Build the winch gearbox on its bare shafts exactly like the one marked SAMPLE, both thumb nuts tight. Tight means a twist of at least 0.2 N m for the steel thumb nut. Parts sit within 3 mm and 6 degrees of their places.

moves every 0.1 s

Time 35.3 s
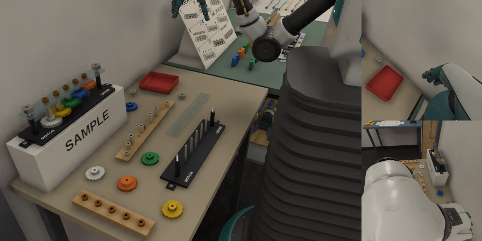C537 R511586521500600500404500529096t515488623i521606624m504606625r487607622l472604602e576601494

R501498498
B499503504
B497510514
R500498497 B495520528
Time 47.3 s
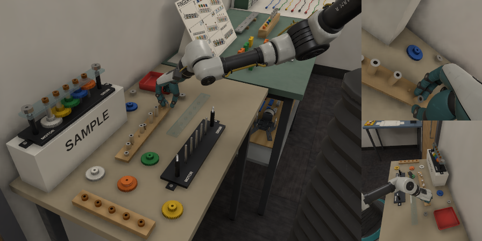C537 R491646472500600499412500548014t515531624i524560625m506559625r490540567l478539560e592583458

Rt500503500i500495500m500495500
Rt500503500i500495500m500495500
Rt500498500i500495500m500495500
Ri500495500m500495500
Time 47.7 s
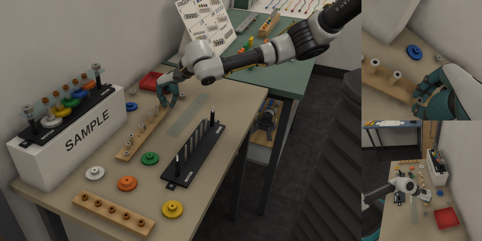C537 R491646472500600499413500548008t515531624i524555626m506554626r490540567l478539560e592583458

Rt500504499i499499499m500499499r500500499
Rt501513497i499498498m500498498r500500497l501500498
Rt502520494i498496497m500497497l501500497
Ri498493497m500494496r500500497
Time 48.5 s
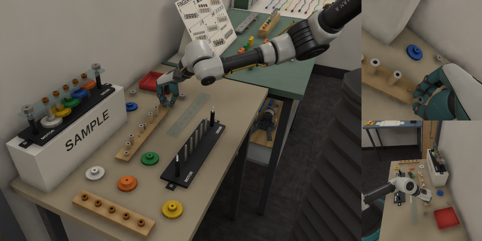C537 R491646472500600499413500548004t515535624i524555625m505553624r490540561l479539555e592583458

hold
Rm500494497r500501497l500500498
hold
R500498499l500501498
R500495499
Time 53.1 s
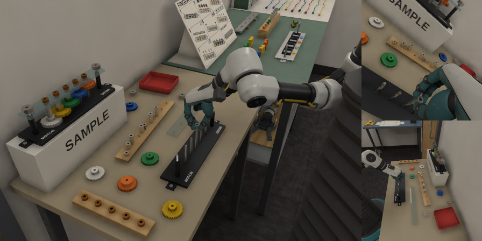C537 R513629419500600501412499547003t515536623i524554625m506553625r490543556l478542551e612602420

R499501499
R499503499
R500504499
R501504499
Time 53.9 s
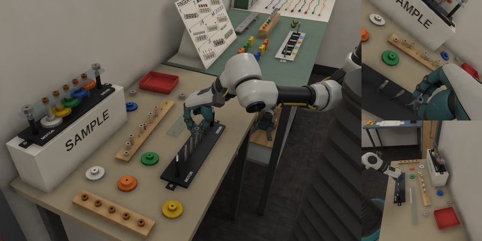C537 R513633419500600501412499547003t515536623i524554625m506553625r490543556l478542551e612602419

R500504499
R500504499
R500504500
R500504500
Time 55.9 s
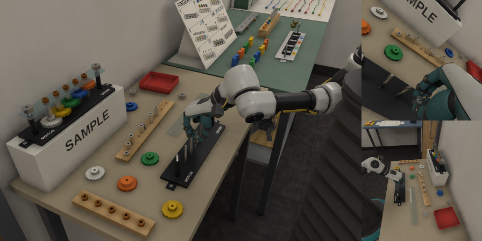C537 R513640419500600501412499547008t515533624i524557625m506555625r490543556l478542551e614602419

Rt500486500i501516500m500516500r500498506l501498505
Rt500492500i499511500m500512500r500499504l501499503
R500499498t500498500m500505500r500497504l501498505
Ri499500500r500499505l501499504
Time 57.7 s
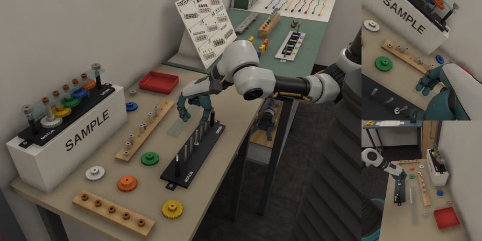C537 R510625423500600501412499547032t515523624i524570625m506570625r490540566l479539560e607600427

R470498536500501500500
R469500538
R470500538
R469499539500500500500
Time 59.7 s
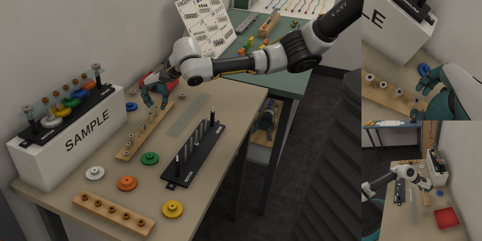C537 R482639459500600500412500548032t515523624i524570625m506570625r490540566l479539560e585588447

R499510499
R499509499
R499506499
hold
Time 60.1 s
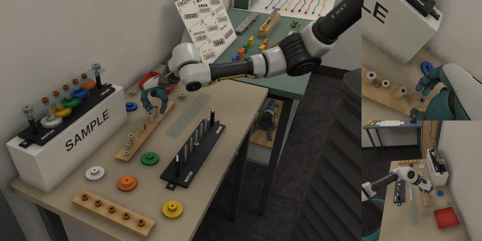C537 R481643459500600500412500548032t515523624i524570625m506570625r490540566l479539560e584589445

R501500499
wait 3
Rt500505500i500495500m500496500
R502498499
Rt500505500i500495500m500496500
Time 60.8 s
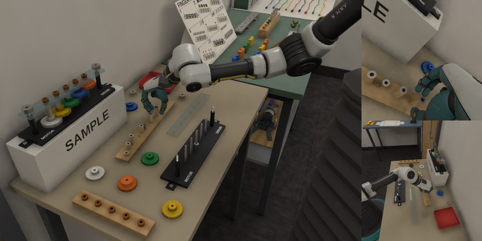C537 R481643459500600500412500548025t515527624i524567625m506567625r490540566l479539560e584589445

Rt500504500i500495500m500496500
Rt500504500i500495500m500496500
Rt500504500i500495500m500496500
Rt500504500i500495500m500495500
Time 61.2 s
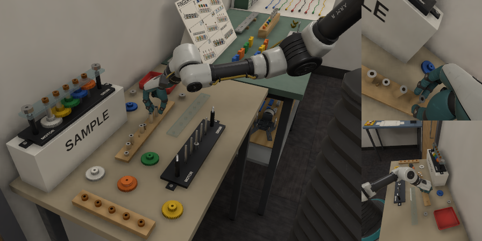C537 R482643459500600500412500548015t515531624i524561625m506563625r490540566l479539560e584589445

Rt500504500i500495500m500496500
Rt499504500i500495500m500495500
Rt499504500i500494500m500495500
Rt500499500i499499500m500495500
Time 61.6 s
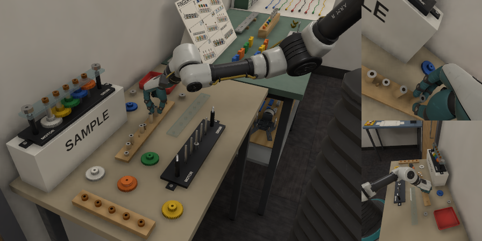C537 R482643459500600500412500548007t515534625i525556626m506557625r490540566l479539560e584589445

R501496500m500495500
R501492500t501504499i499497499m500500499
R501485499t501512497i499493498m500499499r500501499l500500499
R501479499t501517495i499491497m500497498r500500497l501500497
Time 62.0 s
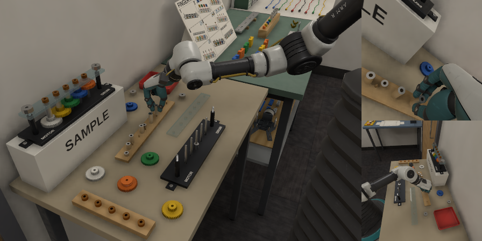C537 R482640459500600500412500548006t515534625i524555626m506555625r490540566l479539560e584588447

R501474499m500495498
R503471498t502513496m500494497r500500497
R508469495r500500497l501500497
R515471491
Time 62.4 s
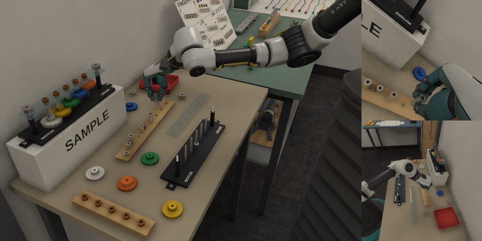C537 R483629459500600500412500548004t514536624i525554626m506556625r490540562l479539556e586585452

R523479486r500500497
R530487481t503514495i497492497m499493497r500501497l500500498
R534493478t503516495i497491497l500500498
R535496478t504517494i497490496m499492496r500501497l500500498
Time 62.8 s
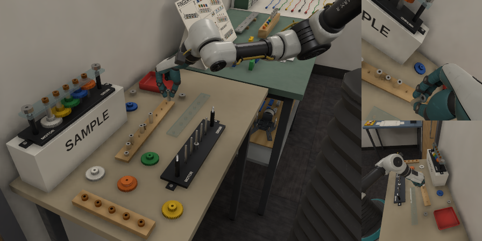C537 R494623452500600501412499548003t514536624i524555626m506555625r490541559l479539554e595583459

R534499478l500501498
R533500478r500501498
R532499478t503517494
R530499479
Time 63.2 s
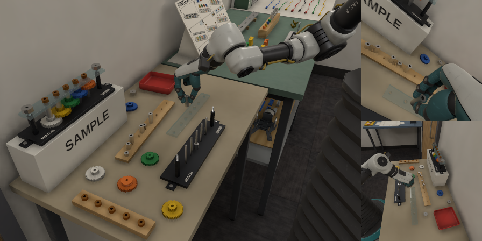C537 R508623443500600500412499548003t514537624i524554626m505555625r490541556l479540552e606584459

R527500481r499502499l500501499
R525501483
R521501486
R515502489
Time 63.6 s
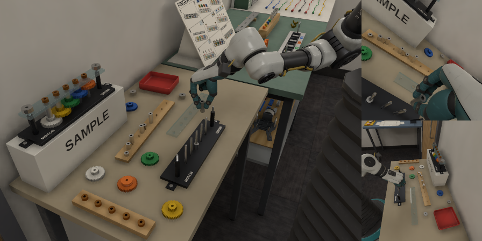C537 R519624436500600500412499548003t514537624i524554626m505555625r490543556l478541551e615588454

R508504493
R502504496
R500503498
hold
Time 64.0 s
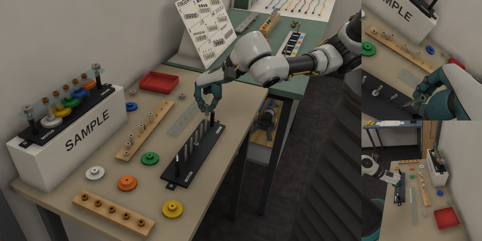C537 R521626435500600500412500548003t514537624i524554626m505555625r490543556l478541551e618590450

hold
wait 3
R499499498
hold
hold
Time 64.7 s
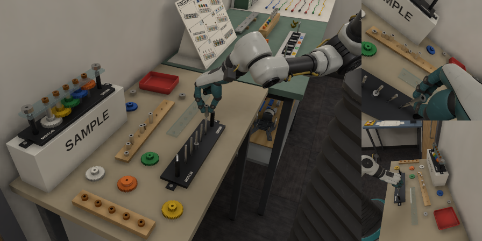C537 R521626435500600500412500548003t514537624i524554626m505555625r490543556l478541551e618590450

hold
R500499499499500501500
R500499498499500503500
R501499497499500505500
R502500497499500505500
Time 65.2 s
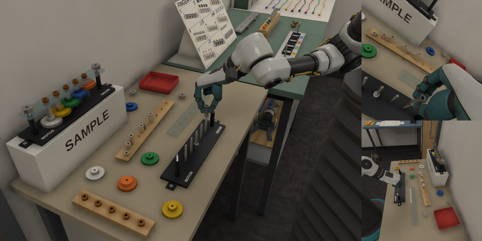C537 R521626434496600499412497548003t514537624i524554626m505555625r490543556l478541551e619589451

R502501498
R500502498
R499504498500500501500
R499504498
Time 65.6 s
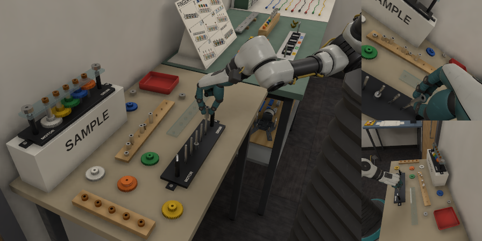C537 R521627434493600498412495548003t514537624i524554626m505555625r490543556l478541551e622589450

R500504499
R500504499t503516495m500493497l500501500
R500504499t503511497i498492498m500495498
R500504499
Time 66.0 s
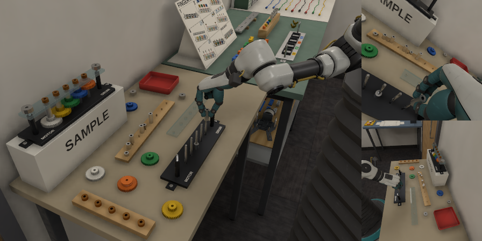C537 R521629434493600498412495548003t514537624i524554626m505555625r490543556l478542551e622590449

R500504499t503512496i498492497
R500504499
R500504499
R500504499
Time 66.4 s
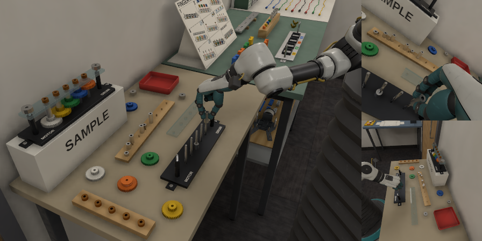C537 R521631434493600498412495548003t514536624i524555626m505555625r490543556l478542551e623590448

R500504499
R499504499t502513496i498491497
R499504499m500494497
R500504498
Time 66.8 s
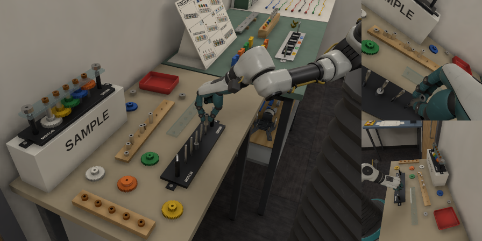C537 R521633434493600498412495548003t514536624i525554626m505555625r490543556l478542551e623591447

R500504498t502514495
R500503498
R500503498t502511496i497492497m500495497
R500503499
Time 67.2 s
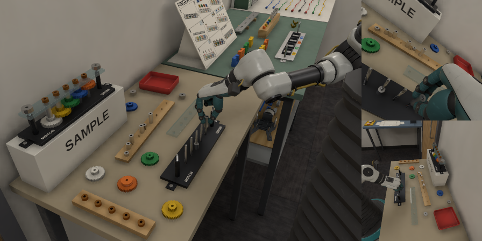C537 R521635434493600498412494548003t514537624i525554626m506555625r490543556l478542551e624592445

R499504499
R499504499
R499504499
R500504499
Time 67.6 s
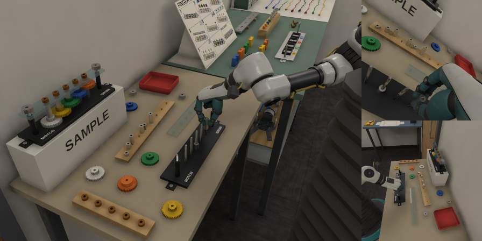C537 R521638434493600498412495548003t514536624i524554626m506555624r490543556l478542551e624592444

R500504499
hold
hold
hold
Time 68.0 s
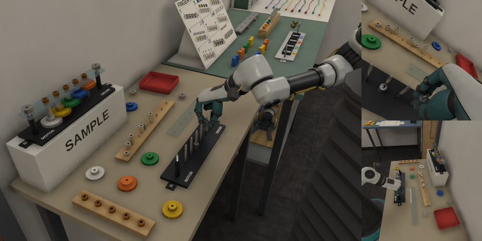C537 R521639434493600498412495548003t514536624i524554626m506555624r490543556l478542551e624592444

Rt502508498i499495498m500497499
Rt500502500i500499500m500499500
Rt500498500i500502500m500502500
Rt500496500i500504500m500504500
Rt500494499i500508499m500507499r500499501l500500501
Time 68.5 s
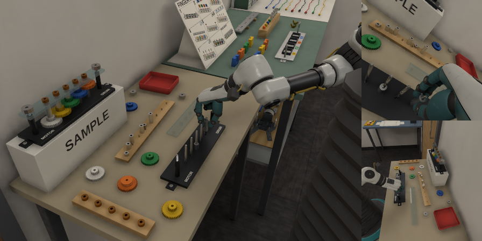C537 R521639434493600498412495548007t514534625i524556626m506557625r490543556l478542551e624592444

Rt501487500i500516500m500515500r500498504l500498503
Rt501491500i499513499m500511500l501498505
Ri499507500r500498506l501497505
Rr500500504l501499504
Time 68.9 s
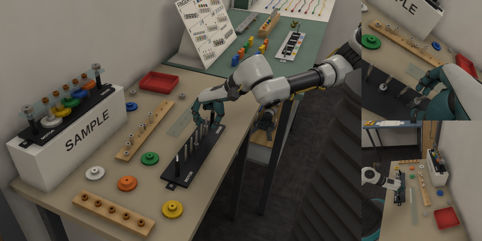C537 R521639434493600498412495548031t514524624i523571625m506570625r490541560l478540555e624592444

Rm501500501r500500503l501499504
Rr500500502l501500502
Rr500500502l500500502
Rr500500502l500500501
Rr500500502
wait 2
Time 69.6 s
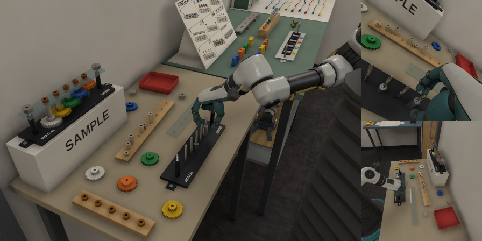C537 R521639434493600498412495548032t514523624i523570626m507570626r490541565l479539559e624592444

R500496499
R500493499
R500485499
R500478499
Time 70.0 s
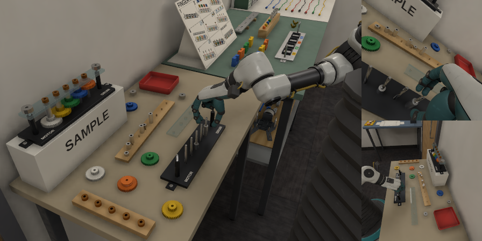C537 R521636434493600498412494548032t514523624i523570626m507570626r490541566l479539559e624592446

R495472499
R488470499501500499500
R476477499501500498500
R464488499
